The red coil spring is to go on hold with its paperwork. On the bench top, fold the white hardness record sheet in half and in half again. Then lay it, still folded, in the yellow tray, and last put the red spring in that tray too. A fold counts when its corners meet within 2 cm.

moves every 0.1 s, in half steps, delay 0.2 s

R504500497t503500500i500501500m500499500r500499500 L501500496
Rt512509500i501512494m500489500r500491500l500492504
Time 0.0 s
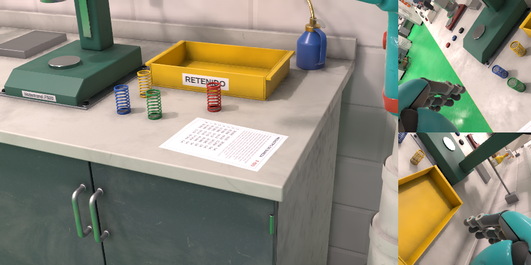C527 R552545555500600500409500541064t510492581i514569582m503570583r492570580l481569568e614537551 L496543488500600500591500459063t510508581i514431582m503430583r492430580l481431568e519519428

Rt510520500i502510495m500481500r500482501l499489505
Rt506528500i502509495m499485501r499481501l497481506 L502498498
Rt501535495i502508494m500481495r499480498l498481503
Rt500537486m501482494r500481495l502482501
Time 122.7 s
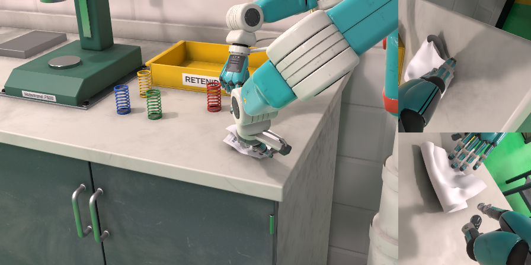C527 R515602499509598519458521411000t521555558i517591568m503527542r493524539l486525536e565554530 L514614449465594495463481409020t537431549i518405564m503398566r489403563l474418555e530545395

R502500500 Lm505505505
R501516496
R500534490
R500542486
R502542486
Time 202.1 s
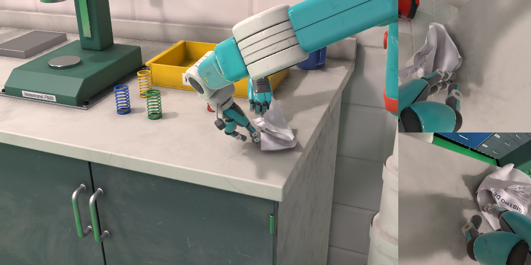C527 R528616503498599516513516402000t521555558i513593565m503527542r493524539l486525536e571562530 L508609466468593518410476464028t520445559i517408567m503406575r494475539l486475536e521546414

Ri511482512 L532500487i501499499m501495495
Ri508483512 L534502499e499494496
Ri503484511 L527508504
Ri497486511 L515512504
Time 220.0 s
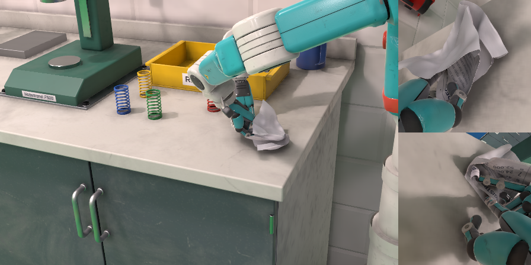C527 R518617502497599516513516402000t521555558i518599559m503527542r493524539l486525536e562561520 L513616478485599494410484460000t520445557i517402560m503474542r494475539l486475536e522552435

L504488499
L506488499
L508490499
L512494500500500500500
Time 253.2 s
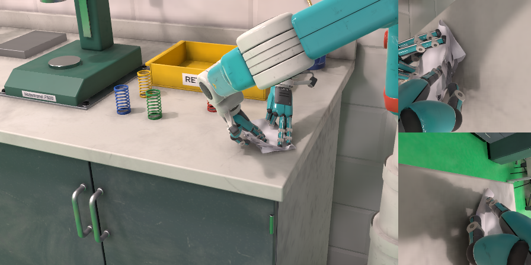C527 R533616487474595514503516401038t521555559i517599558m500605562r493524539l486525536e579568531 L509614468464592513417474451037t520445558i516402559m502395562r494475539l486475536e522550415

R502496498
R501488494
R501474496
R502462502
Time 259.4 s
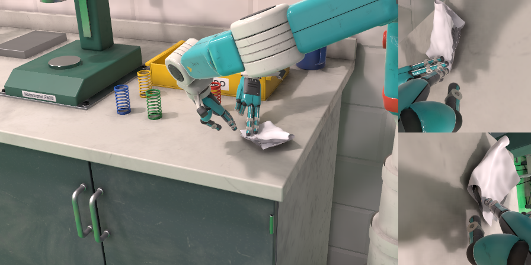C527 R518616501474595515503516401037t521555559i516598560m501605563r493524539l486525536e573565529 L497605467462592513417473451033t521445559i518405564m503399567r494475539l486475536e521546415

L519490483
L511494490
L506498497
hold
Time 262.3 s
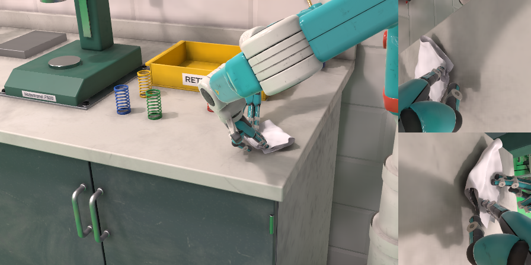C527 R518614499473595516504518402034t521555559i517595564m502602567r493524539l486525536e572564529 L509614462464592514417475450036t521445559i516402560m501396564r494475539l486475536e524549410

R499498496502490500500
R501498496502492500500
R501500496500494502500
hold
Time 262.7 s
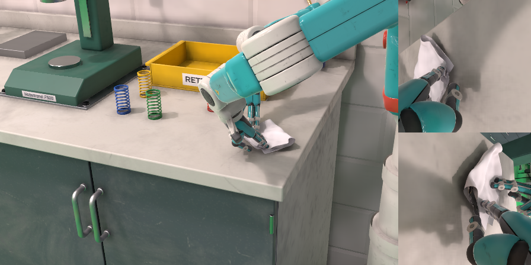C527 R518614499473595515512518402033t521555559i517594564m502601567r493524539l486525536e570564528 L509614462464592514417475450036t520445559i516402560m501396563r494475539l486475536e524549409

R504500499
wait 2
R504500497
R505500495
R505500493
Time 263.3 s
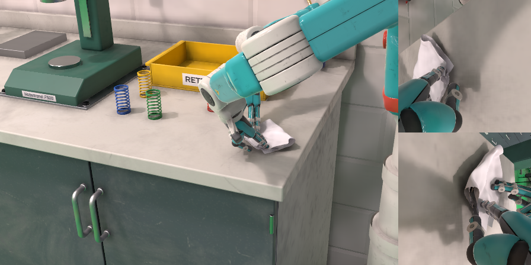C527 R517614498472595514513518403033t521555559i517594564m502601567r493524539l486525536e570564527 L509614462464592514417475450036t520445559i516402560m501396563r494475539l486475536e524549409

R505500493
hold
hold
hold
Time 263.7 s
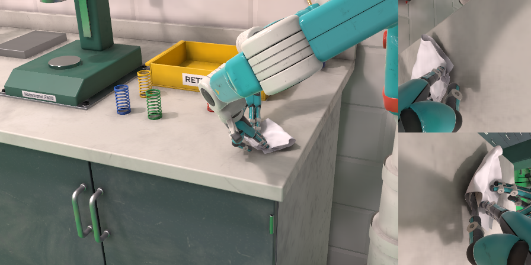C527 R518614497472595514513518402033t521555559i517595564m501601568r493524539l486525536e570564527 L509614462464592514417475450036t520445559i516402560m501396563r494475539l486475536e524549409

R504502501
R503506504
R503510504
R502508502502500500500
R504500499
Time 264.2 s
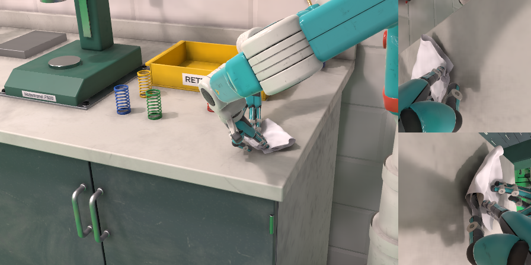C527 R518615497472595513513517402035t521555559i516596562m500603565r493524539l486525536e571564527 L509614462464592514417475450036t520445559i516402560m501396563r494475539l486475536e524549409

R503492495
R501480496
R500468500
R497458509502504500500
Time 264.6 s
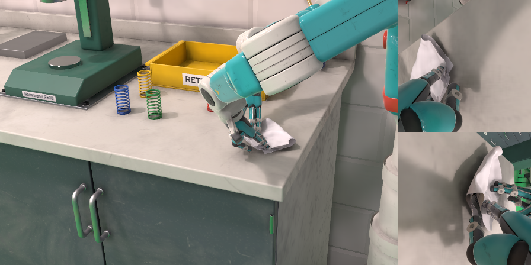C527 R518612497472595514513518403034t521555559i517595564m502601567r493524539l486525536e570564528 L509614462464592514417475450036t520445559i516402560m501396563r494475539l486475536e524549410

R495454517500510500500
R492462524500514500500
R492474524500514500500
R496486515500510500500
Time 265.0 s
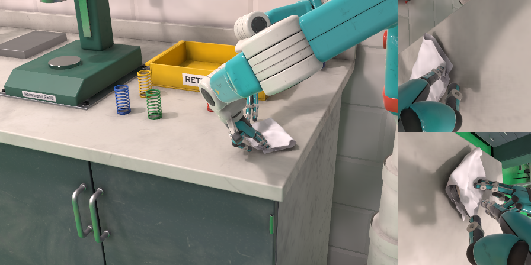C527 R516604500473595516506518402034t521555559i518595564m503601567r493524539l486525536e570561531 L509614462464592513417475450036t520445559i516402560m501396563r494475539l486475536e524549410

hold
hold
hold
R523502502
R543504505
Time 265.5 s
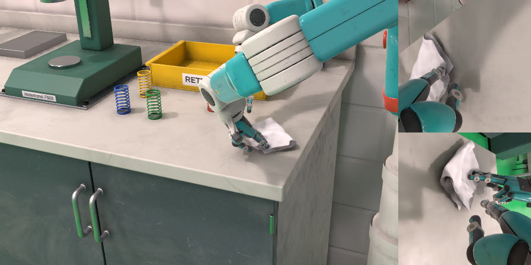C527 R515603502474595517503518402034t521555559i518595564m503601567r493524539l486525536e570560531 L509614462464592513417475450036t520445559i516402560m501396563r494475539l486475536e524549410

R556504507
R556508505
R541524505
R525542504
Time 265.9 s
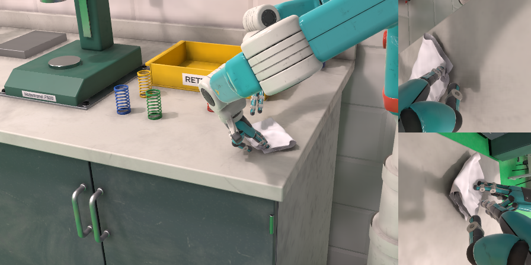C527 R524604503473595517503519402034t521555559i518595564m503601567r493524539l486525536e578561537 L509614462464592513417475450036t520445559i516402560m501395562r494475539l486475536e524549410

R515544504
R511536504
R507524505
R505516505
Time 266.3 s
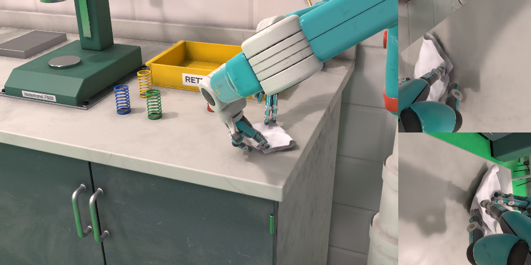C527 R528612504474595517503518402034t521555559i518595564m503601567r493524539l486525536e581564536 L509614462464592513417475450036t520445559i516402560m501395562r494475539l486475536e524549410

R503514506
R503514506
R503512504
hold
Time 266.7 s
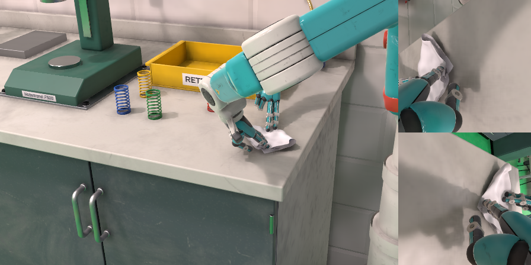C527 R529616505473595516503517402037t521555559i516598560m501604563r493524539l486525536e582565536 L509614462464592513417474450036t520445559i516402560m501396563r494475539l486475536e524549410

hold
hold
R501496494
R502484489
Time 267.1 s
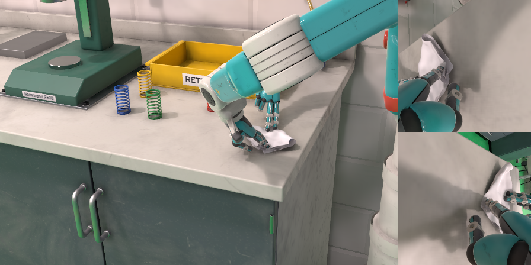C527 R529616505474595515503516401037t521555559i516598559m501605563r493524539l486525536e582565536 L509614462464592513417475450036t520445559i516402560m501396563r494475539l486475536e524550410

R503468483
R507460479
R512480472
R515510469
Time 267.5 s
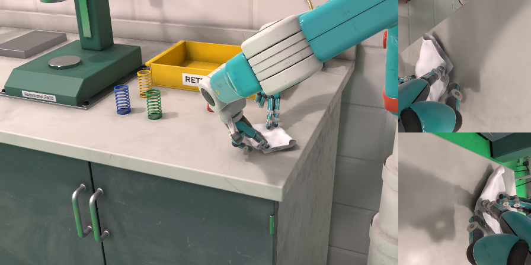C527 R529610502474595517503518402034t521555559i518595564m503602567r493524539l486525536e582564537 L509614462464592513417475450036t520445559i516402560m501395562r494475539l486475536e524550410

R511526480
R506526497
R503524506
R503520506
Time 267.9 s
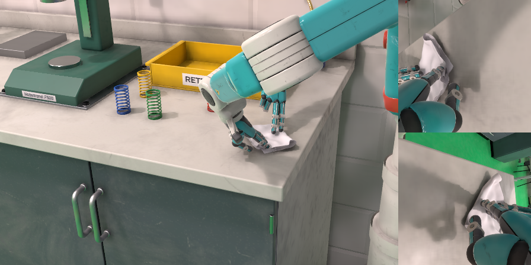C527 R531614498474595517503518402034t521555559i518596563m503602567r493524539l486525536e582566535 L509614462464592513417475450036t520445559i516402560m501395562r494475539l486475536e524549410

R503514504
hold
R501498496
R502484489e491490506
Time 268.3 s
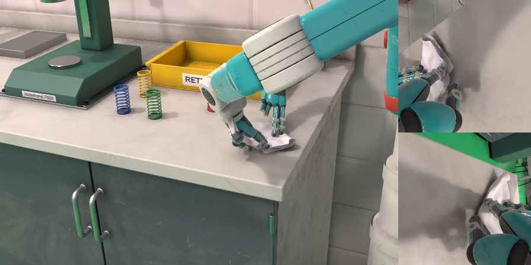C527 R531616499474595515503516401037t521555559i516598559m501605563r493524539l486525536e582566535 L509614462464592513417475451036t520445559i516402560m501396563r494475539l486475536e524549410

R505468483
R506460477
R511480466
R514508461
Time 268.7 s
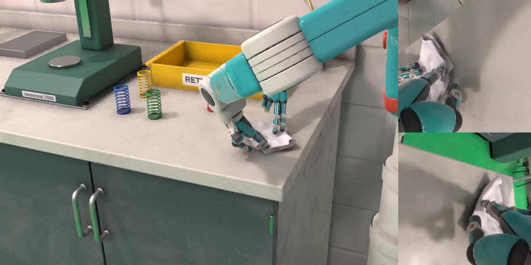C527 R532610496474595517503518402034t521555559i518595564m503602567r493524539l486525536e581564536 L509614462464592513417475451036t520445559i516402560m501395562r494475539l486475536e524550410

R512526476
R507528495
R503526506
R501522508
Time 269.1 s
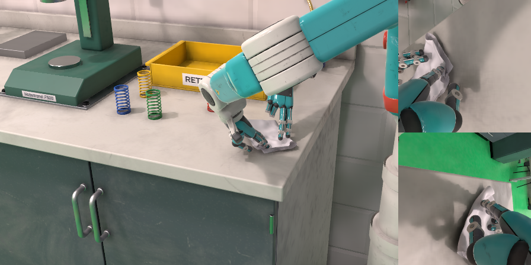C527 R533614491474595517503518402034t521555559i517596562m503602567r493524539l486525536e581567534 L509614462464592513417475450036t520445559i516402560m501395562r494475539l486475536e524550410

R501516506
R502510500
R501498496
R501484494
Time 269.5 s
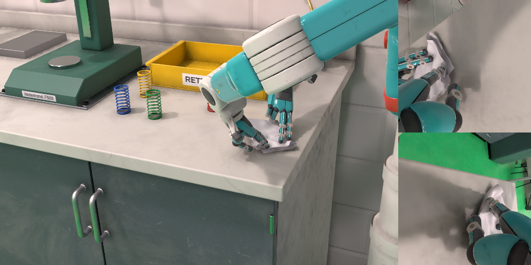C527 R533616492473595515503516401037t521555559i516599557m501604563r493524539l486525536e582567534 L509614462464592513417475451036t520445559i516402560m501396563r494475539l486475536e524550410

R500462498
R495446509
R478452530
R459466549
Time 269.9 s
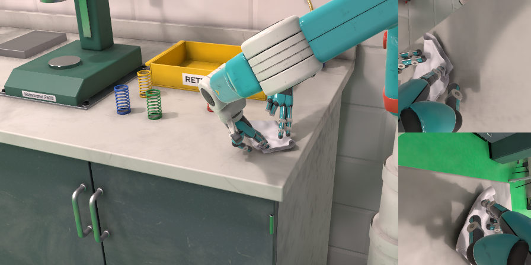C527 R533609492474595517503518402034t521555559i518595564m503602567r493524539l486525536e581565535 L509614462464592513417475451037t520445559i516402560m501395562r494475539l486475536e524550410

R441480548
R433486535
R442492519
R461496508
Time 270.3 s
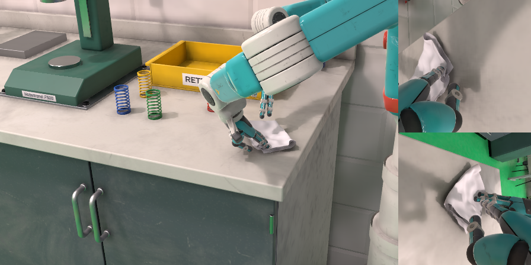C527 R519604501474595517503518402034t521555559i518595564m503602567r493524539l486525536e574561534 L509614462464592513417475451037t520445559i516402560m501395562r494475539l486475536e524550410

R480498503
hold
R502498500
hold
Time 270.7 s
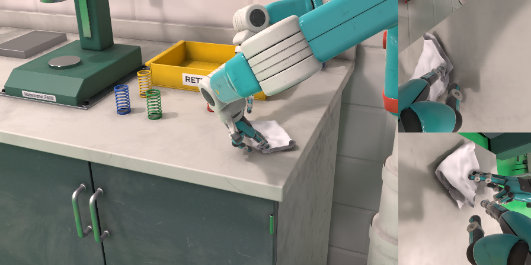C527 R515604502474595517503518402034t521555559i518595564m503602567r493524539l486525536e570560531 L509614462464592513417475451037t520445559i516402560m501395562r494475539l486475536e524550410

hold
R518502489
R531510481
R528526485
R515540495
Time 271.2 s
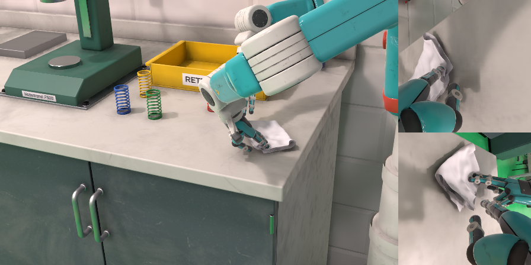C527 R518604500474595517503518402034t521555559i518595564m503602567r493524539l486525536e572561532 L509614462464592513417475451037t520445559i516402560m501395562r494475539l486475536e524550410

R504542501
R501534504
R501524506
R501518506
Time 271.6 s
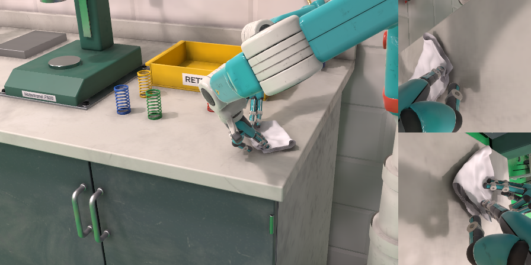C527 R519613500474595517503518402034t521555559i518595564m503602567r493524539l486525536e573564530 L509614462464592513417475450037t520445559i516402560m501395562r494475539l486475536e524550410

R501514506
R501512506
hold
hold
